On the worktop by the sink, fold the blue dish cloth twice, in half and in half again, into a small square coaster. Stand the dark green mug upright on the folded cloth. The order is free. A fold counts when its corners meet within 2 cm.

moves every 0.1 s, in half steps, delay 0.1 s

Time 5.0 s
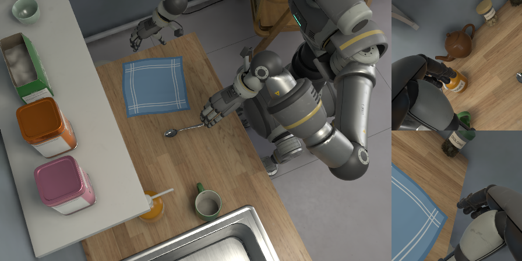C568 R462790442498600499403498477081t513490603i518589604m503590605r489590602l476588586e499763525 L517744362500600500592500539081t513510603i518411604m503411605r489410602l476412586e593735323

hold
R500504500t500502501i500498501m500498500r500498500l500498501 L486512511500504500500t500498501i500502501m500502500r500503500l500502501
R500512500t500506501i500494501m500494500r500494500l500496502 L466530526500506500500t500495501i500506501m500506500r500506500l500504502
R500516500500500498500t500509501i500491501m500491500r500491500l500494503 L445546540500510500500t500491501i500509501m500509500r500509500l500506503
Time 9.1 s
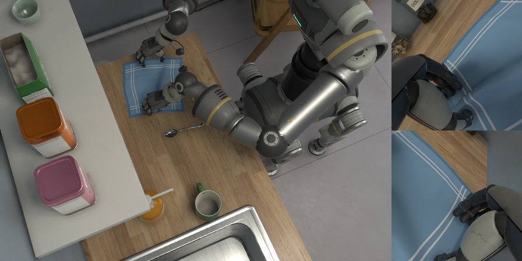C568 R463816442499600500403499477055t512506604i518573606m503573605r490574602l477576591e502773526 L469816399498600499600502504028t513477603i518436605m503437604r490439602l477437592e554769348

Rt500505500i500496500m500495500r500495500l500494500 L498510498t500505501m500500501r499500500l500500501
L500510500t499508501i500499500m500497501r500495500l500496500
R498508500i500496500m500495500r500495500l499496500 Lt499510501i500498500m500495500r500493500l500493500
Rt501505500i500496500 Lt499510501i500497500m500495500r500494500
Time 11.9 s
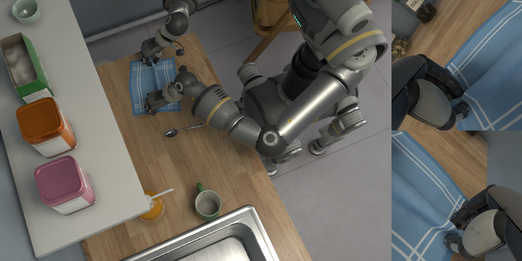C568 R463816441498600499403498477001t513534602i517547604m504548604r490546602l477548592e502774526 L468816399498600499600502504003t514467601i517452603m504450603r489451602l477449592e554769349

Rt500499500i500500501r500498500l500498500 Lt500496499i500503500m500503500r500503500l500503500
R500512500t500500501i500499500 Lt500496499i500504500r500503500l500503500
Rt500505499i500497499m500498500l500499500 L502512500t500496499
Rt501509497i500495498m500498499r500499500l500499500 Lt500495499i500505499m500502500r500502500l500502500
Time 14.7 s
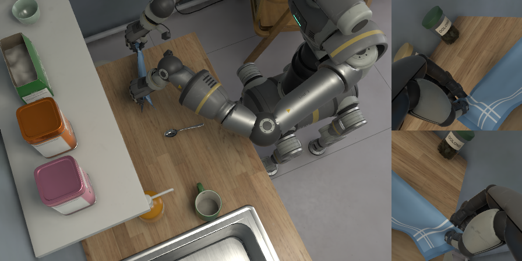C568 R453791440499600500403499476000t513535603i518546605m504544605r490541603l476542592e498764521 L459791397500600500600500504000t514465603i517454605m503456605r489460602l477458592e547756353

hold
R498504500 L500504500
hold
hold
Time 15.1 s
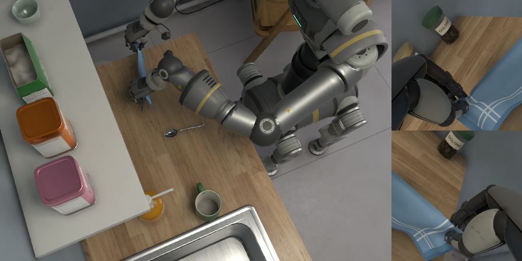C568 R453792440499600500403499477000t513535603i518546605m504544605r490541603l476542592e498764521 L459792397500600500600500504000t514465603i517454605m503456605r489460602l477458592e547756353

hold
hold
hold
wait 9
R522508504502500502500e504496513 L522508502499500504500
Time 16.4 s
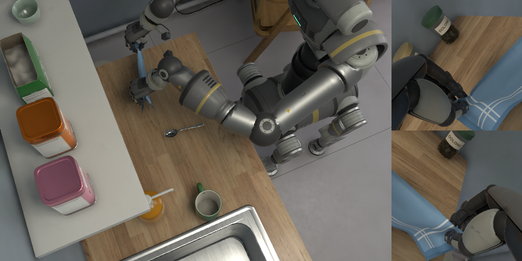C568 R453792440499600500403499476000t513535603i518546605m504544605r490541603l476542592e498764521 L459792397500600500600500504000t514465603i517454605m503456605r489460602l477458592e547756353

R546518507501500504500 L546516507501500506500
R561522510499500506500 L562522508500500508500
R568528509498500508500 L566526509498500508500
R567536511498500508500 L568536509498500508500e539522465
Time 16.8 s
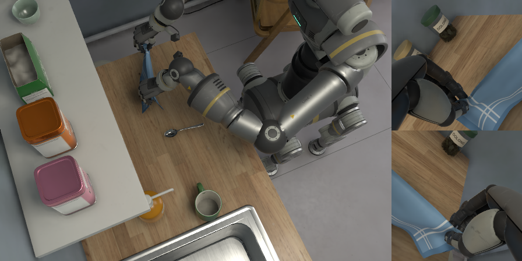C568 R462795442495600499403495477000t513535603i518546605m504544605r490541603l476542592e500766526 L469795398495600500600505504000t514465603i517454605m503456605r489460602l477458592e554760345

R566540509498500510500 L566540509500500510500e539524467
R562544508498500512500 L562544508500500512500e540530473
R560548508500500512500 L559548510498500512500
R553544508500500512500 L553544508498500512500
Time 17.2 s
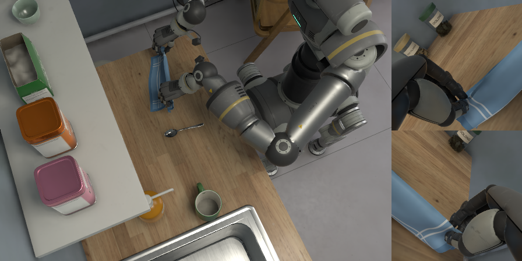C568 R476804444487599498404487477000t513535603i518546605m504544605r490541603l476542592e504771530 L482804400486599499599514504000t514465603i517454605m503456605r489460602l477458592e563767339

R547540507498500510500 L547540507498500510500
R542532506498500508500 L542532506498500508500
R536524505499500506500i499493498 L536524505499500506500
R522514502t500505498i499497499m500500499r500503500l500504501 L522514502t500496498i500504498m500500499r500497500l499497500
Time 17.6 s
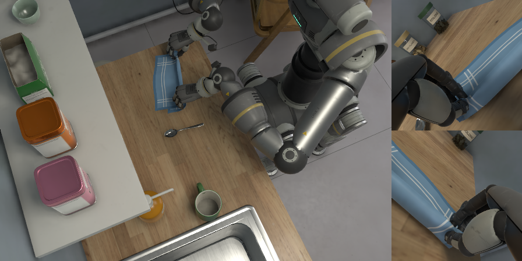C568 R486812445480598497405480477000t513535603i518546605m504544605r490541603l476542592e507777531 L492812402479598497598521504000t514465603i517454605m503456605r489460602l477458592e569773337

Rt499495501i499504500m500506500r500507500l500510501 Lt499505501i500497500m500493501r500493500l498490500
Rt499489501i500509500m500511500r500516501l500512500 Lt499511502i500491500m500489501r499483501l499488500
R500500500t499488502i500510501m500510501r500512500l500512500 Lt499512502i500490501r500487500l500488500
Rt500492501i500506500l500507499 Li500493500
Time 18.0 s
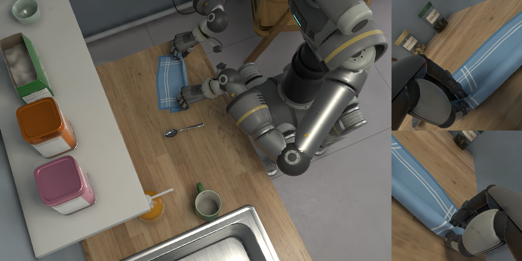C568 R488813445479598497405479477011t512528604i518552605m504552605r490552603l476552592e507777531 L494813402479598497598521504011t513472604i517449605m503448605r489448603l476448592e570774337

Ri500502500r500502499 Lt500503500i500498500
Lt500501500
hold
hold
Rl501500500
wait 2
L500498500
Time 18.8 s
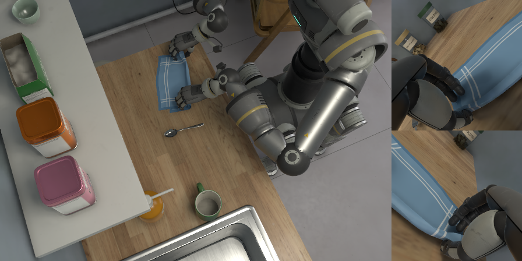C568 R488813445479598497405479477020t513523604i518556605m504556606r490556602l477557591e507777531 L494813402479598497598521504020t512477604i517445605m503445606r489444602l477443592e570774337

hold
hold
hold
R504478499502490500500t500496500i500504500m500504500r500504500l500504500e495480507 L507480503500510500500t500503500i500496500m500496500r500496500l500496500
R509458498502480498500t500493500i500507500m500507500r500508500l500508500e493466513 L515462505498520498500t500507500i500493500m500493500r500493500l500493500
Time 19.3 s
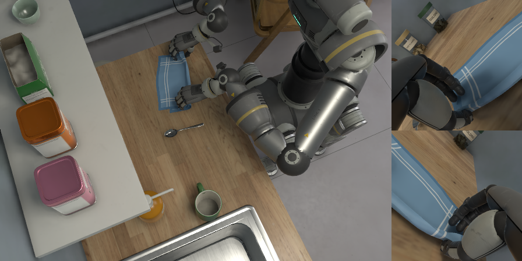C568 R488813445479598497405479476021t513523604i518556605m504556606r490556602l477558591e506776532 L494812402479598497598521503021t512477604i517444605m503444606r489444602l477443592e570773336

R499458494502478498500t500490500i500510500m500510500r500510500l500510500 L515462507498524498500t500510500i500490500m500490500r500490500l500490500
R488474489503478496500t500489500i500511500m500510500r500511500l500510500 L510474510499524496500t500511500i500489500m500489500r500489500l501492500
R482486488503472496500t500491500i500508500m500508500r500508500l500505500 L504484509499528496500t500509500i500492500m500492500r500492500l500492500e506470489
R482490488503466496500l500503500 L502488509499532496500i500495500
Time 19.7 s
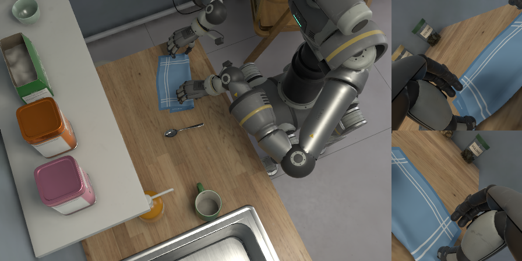C568 R487805443481598496410481460044t512512604i518568605m504568606r490568602l477569592e506770535 L496805404481598500597519485043t512488604i517433605m503432606r489432602l477432592e572766333

R482490488505466497500l500502500 L503490507497534495500
R480492486505466497500l500502500 L503492507497534495500
R476492485503464496500l500502500 L500494508497534495500
R474490485503464496500l500501500 L502492511497536495500
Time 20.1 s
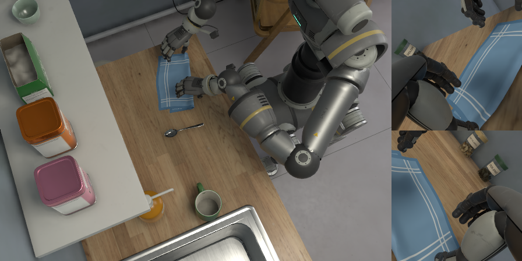C568 R483803441485599495423485437050t512508604i518570605m504570606r490571602l477572592e507766538 L497803406484599502591515461050t512492604i517429605m503430606r489429602l477428592e572761331

R474492485503466496500 L502492513497536495500
R473492482503466496500 L500492510499534496500
R475494483505464497500 L500494512497534495500e487474504
R479494484505464497500 L500496512497536495500
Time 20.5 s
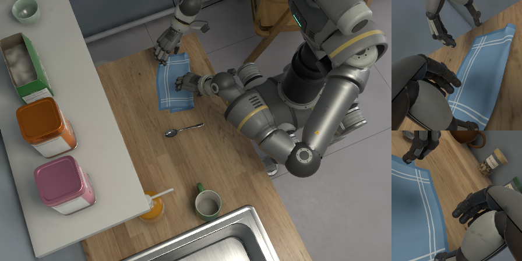C568 R477801437489599494442489419050t512508604i518570605m504570606r490571602l477573592e505763537 L497802408488599504578512438050t512492604i517429605m503430606r489429602l477428592e571756332

R481498484503466496500e489484486 L498496512497536495500
R483498482503466496500 L498498512497534495500
R483498480505466497500 L497498518499534496500
R486502477505466497500 L496502520499534496500
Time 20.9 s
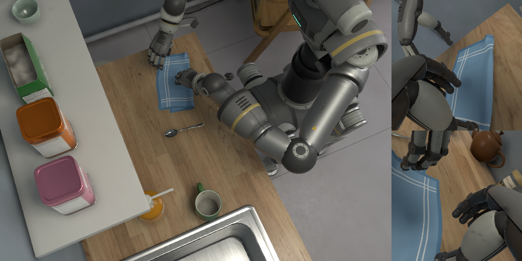C568 R474801433493600494465492407050t512508604i518570605m504570606r490571602l477573592e503761533 L497801411492600504559508420050t512492604i517429605m503430606r489429602l477428592e567754334

R489504471503466496500 L493506523497534495500
R496508469503466496500 L490508529497536495500
R505512466505464497500 L490512533497536495500
R510516467505464497500 L488516532496534497500
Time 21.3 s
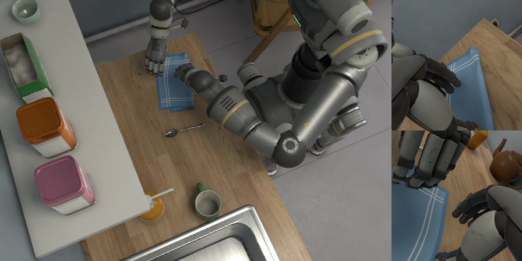C568 R472802427497600496489496401050t512508604i518570605m504570606r490571602l477573592e499762524 L496802417497600504537505407050t512492604i517429605m503430606r489429602l477428592e559757340

R510516467503466496500 L488516532496534497500e460508539
R510516471502470498500 L488514530497530495500
R507510483502482500500 L492508519498518498500
hold
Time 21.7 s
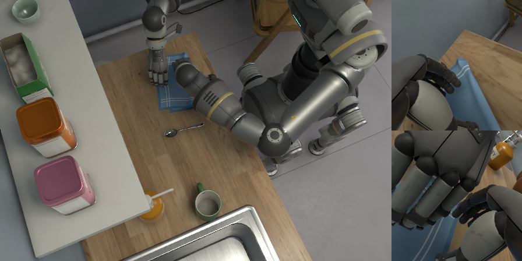C568 R474805421500600498513498401050t512508604i518570605m504571606r490571602l477573592e496765517 L493805423500600502515502401050t512492604i517429605m503430606r489429602l477428592e552759348

R500498498
R500498500500500500500 L502500500500500500500
R497500504 L500502498500498500500t500497500i500502500m500502500r500502500
R491502515 L502498480500484500500t500493500i500505500m500506500r500505500l500504500
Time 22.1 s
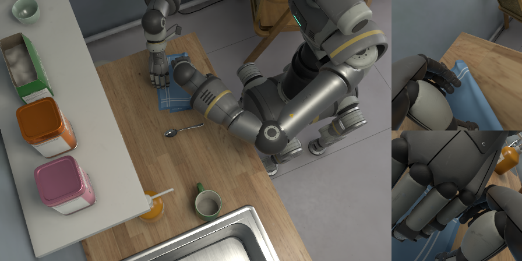C568 R475805421500600498514498401050t512508604i518570605m504571606r490571602l477573592e496764517 L493806423500600502513502401050t512492604i517429605m503430606r489429602l477428592e552759347

R485500524 L505494462498470500500t500490500i500509500m500509500r500508500l500507500
R482500529 L507490454498464500500t500489500i500510500m500511500r500510500l500509499
R482500531 L505490454498462500500t500491500m500506500r500505500l500510499
R481502533 L505492456496460499500t500497500i500505500m500505500r500506500l500503500
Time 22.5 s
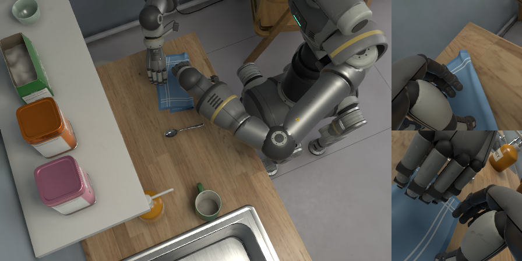C568 R471805426500600498514498401050t512508604i518570605m504571606r490571602l477573592e498765521 L494804415500600501534501406029t512481605i517439605m503440606r489439602l477437592e559756340

R482500531e504492519 L505494456496462499500i500502500m500501500l500504500e532474472
R482500529 L502494460498462502500t501497499i500503499m500503499e529474475
R485500526 L499496461498462500500t500499500i500501500m500501500l500501500
R491500517 L498496469498462500500t500498500m500501500l500501500
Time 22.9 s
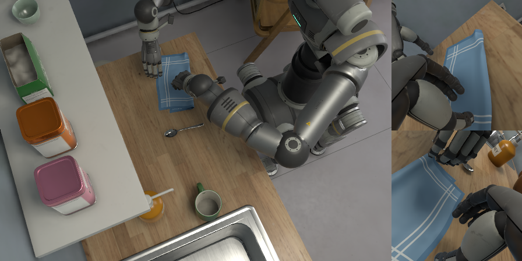C568 R468805432500600498514498401050t512508604i518570605m504571606r490571602l477573592e499764524 L495803406500600499560499420022t513478604i517443605m503444605r489443602l477442592e566751335

L495498475498462500500t500494499i500503500m500502500
L494498478498462500500t500499500i500501500m501500500
L494500480498462500500t500501500
L493500482496462499500m500499500
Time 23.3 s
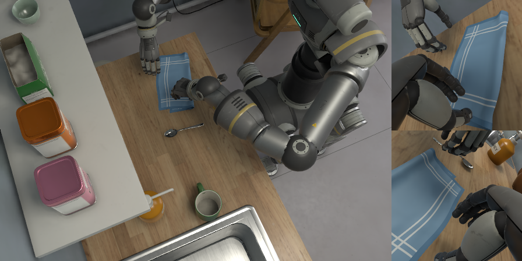C568 R467805434500600498514498401050t512508604i518570605m504571606r490571602l477573592e499764525 L494802401501600497580498440018t513475604i517445605m504445605r489443602l477442592e568749333

L493502484496462499500
L491502484498462502500
L491502484498462500500e493494505
L490502488498462500500
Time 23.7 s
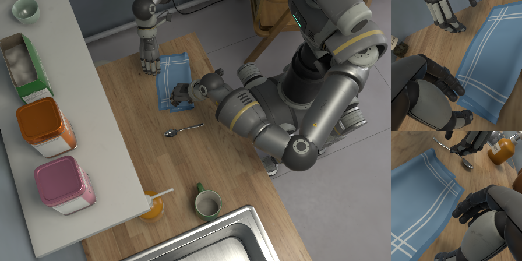C568 R467805434500600498514498401050t512508604i518570605m504571606r490571602l477573592e499764525 L492803397502600496594497465020t513477604i517444605m503444605r489443602l477442592e567749334

L490502490496462499500
L491504492496462499500
L489504492498460502500
L491506494498460502500
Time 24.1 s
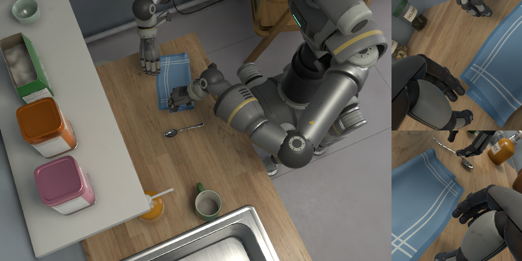C568 R467805434500600498514498401050t512508604i518570605m504571606r490571602l477573592e499763525 L490803395504600495600496493020t513477604i517444605m503444605r489443602l477442592e564749336

L491508494498462500500
L488510498498462500500e473500521
L488512500496462499500
L489512504496462499500
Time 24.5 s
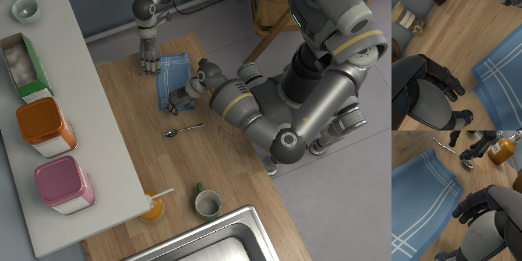C568 R467805433500600498514498401050t512508604i518570605m504571606r490571602l477573592e499763525 L488805394505600495597496522020t513477604i517444605m503444605r489443602l477442592e558750340

L491516506498462500500
L490516508498462500500
L490516508496462499500
L492514511496462499500e468508537
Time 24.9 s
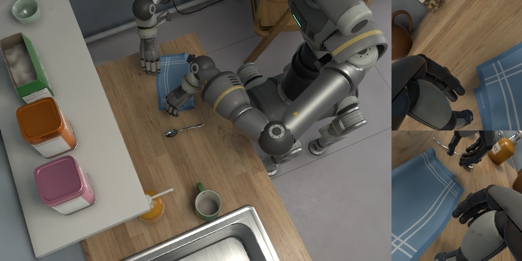C568 R467805434500600498514498401050t512508604i518570605m504571606r490571602l477573592e499763525 L486808395508600495587496549020t513477604i517444605m503444605r489443602l477442592e551753347

L492514509498464500500e473506533
L495508505498478500500
L498504502
hold
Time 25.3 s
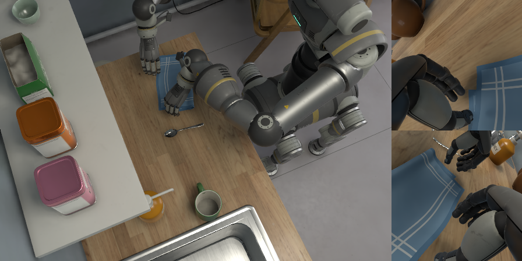C568 R467805434500600498514498401050t512508604i518570605m504571606r490571602l477573592e499763525 L485811397509599495575497566020t513477604i517444605m503444605r489443602l477442592e547754352

hold
L500508500500500502500
L500518502
L500522502500498502500
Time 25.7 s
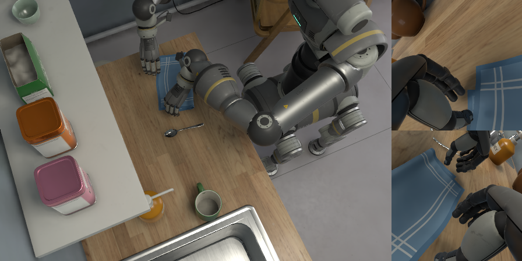C568 R467805434500600498514498401050t512508604i518570605m504571606r490571602l477573592e499763525 L485813397508599494575497566020t513477604i517444605m503444605r489443602l477442592e547755352

L500518502
L502512500
hold
L500500500
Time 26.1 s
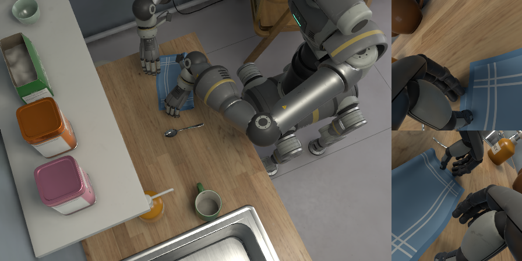C568 R467805434500600498514498401050t512508604i518570605m504571606r490571602l477573592e499763525 L485815397508600494575498567020t513477604i517444605m503444605r489443602l477442592e547757353

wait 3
L500502500
L500504500
L500506500
L500506500
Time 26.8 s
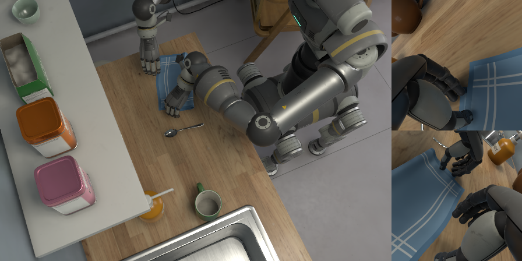C568 R467805434500600498514498401050t512508604i518570605m504571606r490571602l477573592e499763525 L484815397508600494575498567020t513477604i517445605m503444605r489443602l477442592e547757353

L502508500
hold
L502508498498506498500t500502501i501497501m500498500r500498500l500498500
L504508499498514498500t500503501i501496501
L506508499500518498500t500505501i501494501m500497500r500497500l500496500
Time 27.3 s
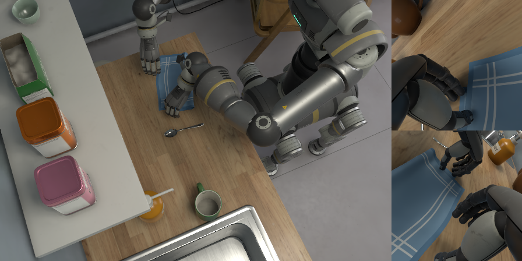C568 R467805434500600498514498401050t512508604i518570605m504571606r490571602l477573592e499763525 L485815397507599493578499563022t513478605i518444605m503443605r489442603l477441592e548757352

L506508499500518500500t500505500i501494501
L506508501500518500500t500505500i500494501m500498500
L506508501500516498500t500507500i500492500m500497500r500497500l500498500
L506508501500514498500i500493500m500498500r500498500
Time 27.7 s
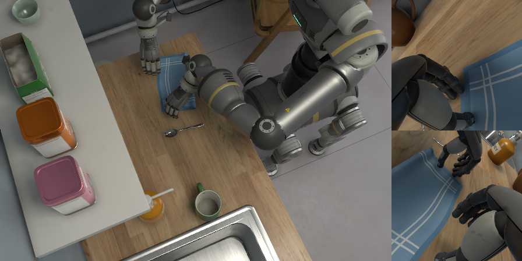C568 R467805434500600498514498401050t512508604i518570605m504571606r490571602l477573592e499763525 L486815397506600492585499553029t513482605i517440605m503440605r489439603l477438592e550757349

L506508499500514498500t500507500i501491500m500496500r500496500l500496500
L506506499500512500500m500498500r500498500l500498500
L506506499500512500500t499509500i501491501m500496500r500496500l500496500
L506508499500512498500
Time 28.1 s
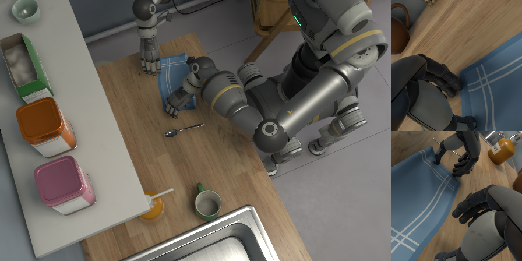C568 R467805434500600498514498401050t512508604i518570605m504571606r490571602l477573592e499763525 L487815397505600492589499545039t513487604i518435605m503436605r489436603l477434592e552756347

L506508499500510498500t499508499i500491500m500496500r500496500l500496500
L504508499500508498500i500492500l500497500
L504508499500508498500t500502500i500491500m500496500r500496500l500496500
L504506499500508500500i501491500m500495500r500495500l500496500
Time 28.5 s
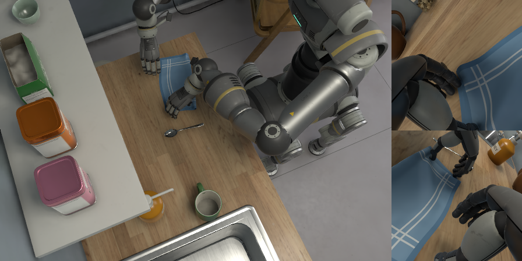C568 R467805434500600498514498401050t512508604i518570605m504571606r490571602l477573592e499763525 L488816397504600491592499539051t512494604i517428605m503432605r489431603l477429592e553756346

L506508499500508500500l500498500
Li501496499l500498500
hold
Li501500500
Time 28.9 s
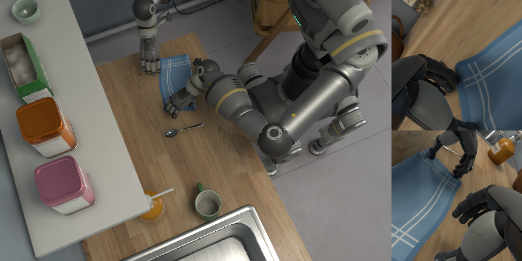C568 R467805434500600498514498401050t512508604i518570605m504571606r490571602l477573592e499763525 L489816397504600491593500536055t513492604i518422605m503428605r489428603l477426592e554756345

Li500501500
Li500502501
Lt500502501i500503501
Li500504501
L505508497498502498500t500504501i500502500m500498500r500498500l500498500
L507508497498506498500t500505500i500502500
L509508498498508498500t500507500i500499500m500496500r500496500l500497499
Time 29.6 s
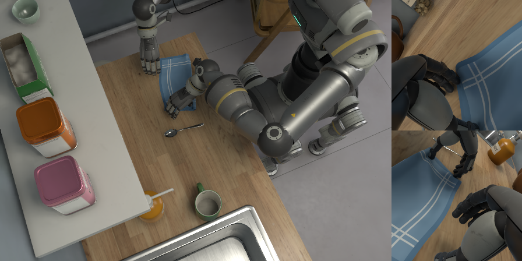C568 R467805434500600498514498401050t512508604i518570605m504571606r490571602l477573592e499763525 L489816397504600491594499535056t513494605i518425605m503427605r489427603l477424591e555756344

L509508498498508498500t500507499
L507508497498506498500
L504508499500504498500t500504499i499501500m500501500r500500499l499500500
Lt500494501i499505501m500503500r500504500l500504501
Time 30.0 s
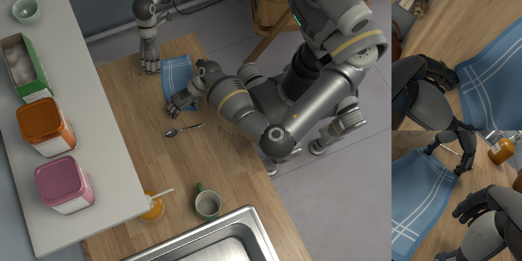C568 R467805434500600498514498401050t512508604i518570605m504571606r490571602l477573592e499763525 L490816397504599490595499530065t513500605i518423605m503424605r489423603l477422591e556756343

Lt501486501i500508501m500505500r500506500l500506501
Lt501484500i500510500m500505499r500506500
Ll500503500
Li500507499m500504499r500504500l500504500
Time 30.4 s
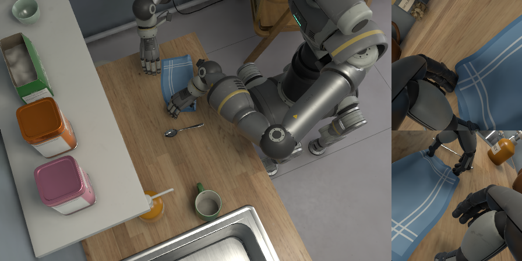C568 R467805434500600498514498401050t512508604i518570605m504571606r490571602l477573592e499763525 L490815397504599490595499530047t513489605i517429606m503429605r489430602l477428592e556756343

Lt500496499i500507499m500506500r500507500l500507500
Lt500498500i500506500r500509500l500508500
Lt500499500m500505501r500508500l500507500
Li500503500r500506500l500505500
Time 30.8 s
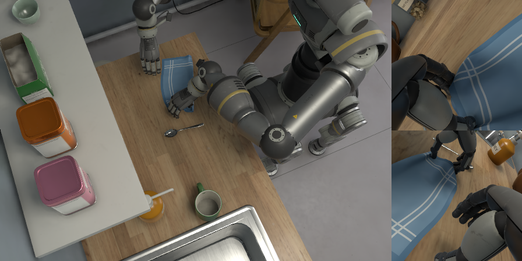C568 R467805434500600498514498401050t512508604i518570605m504571606r490571602l477573592e499763525 L490816397504599490595499530038t513485604i517435605m503435605r489438602l477436592e556756343

Lm500503500l500504500
Lt500501500m500501500r500501500l500501500
Lt500506500i501496501m500494500r500493501l500495501
Lt500512500i501488501m500486500r500486501l499483499
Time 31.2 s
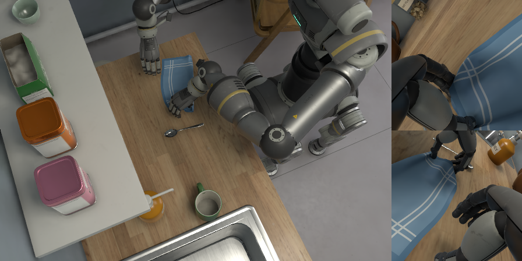C568 R467805434500600498514498401050t512508604i518570605m504571606r490571602l477573592e499763525 L490816397504599490595499530037t513486604i517437605m503437605r489440603l477439592e556756343

Lt500515500i500484501m500484500r500481500l500481498
Lt500513500i500483500l500488498
L500508498t500506500i500487499r500491499
Ll500498499
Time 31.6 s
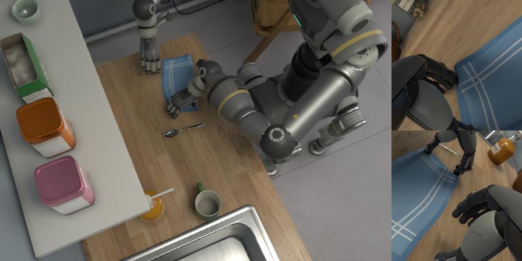C568 R467805434500600498514498401050t512508604i518570605m504571606r490571602l477573592e499763525 L490816397504599490595499530068t512501605i517420606m503421605r489422603l477421590e556756343

Li501495499
Lt500504500i501493499m500496500r500496500l500495498
Lt500507499i501492498m500494500r500495500l499494497
Lt501507499
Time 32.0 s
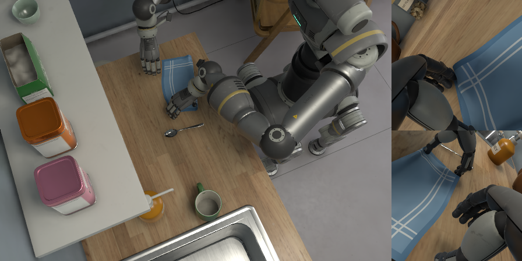C568 R467805434500600498514498401050t512508604i518570605m504571606r490571602l477573592e499763525 L490816397504599490595499530076t512504605i517413605m503417605r489417602l477418589e556756343

Lt501505499i501496499m500498500
Li501498500
L500504500i501501501
Li500505501
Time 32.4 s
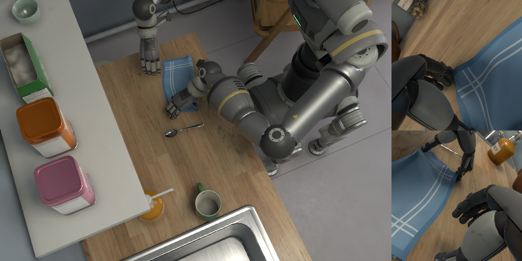C568 R467805434500600498514498401050t512508604i518570605m504571606r490571602l477573592e499763525 L490816397504599490595499530081t513508604i519410604m503416605r489415602l477418589e556756343

Lt500495501i499502501m500501500r500502500l500499500
Lt500487502i499505501m500504500r500504500l500501501
Lt500486502i499506502r500504500
Lt500491501i500504501r500503500l500502501
Lt501496500i500502501m500502500r500503500l500501501
